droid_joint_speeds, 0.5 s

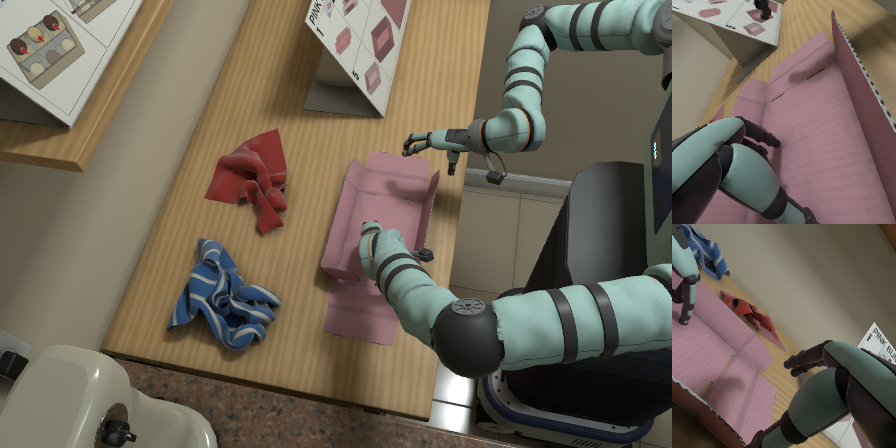R joints 49 41 -65 129 41 -123 129, 442 -107 82, 35 -4 -94, 93 -11 35, 81, tips 13 -11 103, 18 89 104, 3 90 105. L joints 90 44 -111 88 105 -17 -2, 517 75 9, 1 0 -100, -49 87 0, 62, tips 11 12 103, 12 -89 103, 6 -37 63. Torso joints 287. Base. Camera 384 588 1038, 19 -47 -86, -97 -22 -9

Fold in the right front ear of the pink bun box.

[0.00, 0.01, 0.01, 0.00, 0.01, 0.01, 0.00, 0.00, 0.000, 0.000, 0.000, 0.000, 0.000, 0.000, 0.000, 0.000, 0.000, 0.00, 0.00, 0.00, 0.00, 0.00, -0.01, 0.00, 0.27, 0.004, -0.003, 0.002, 0.003, 0.002, 0.001, 0.000, 0.000, 0.000, 0.000, 0.000, 0.000, 0.000]
